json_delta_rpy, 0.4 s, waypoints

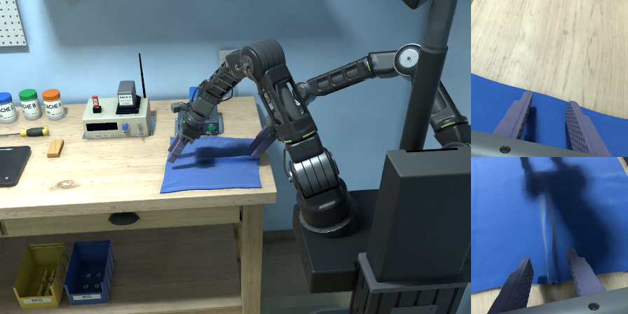R 446 302 49, 1 59 -81, 100 -1 0, 46. L 450 582 48, 1 53 -85, 100 -2 0, 46. Camera -946 477 994, 82 -6 -57, -8 -100 -1

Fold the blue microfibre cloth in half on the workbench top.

{"right": {"position": {"x": -1.2, "y": 0.7, "z": -26.0}, "rotation": {"roll": -0.1, "pitch": 0.1, "yaw": -3.6}, "grip": 0.34}, "left": {"position": {"x": 17.7, "y": 7.5, "z": -26.0}, "rotation": {"roll": -0.1, "pitch": 0.2, "yaw": -3.4}}}
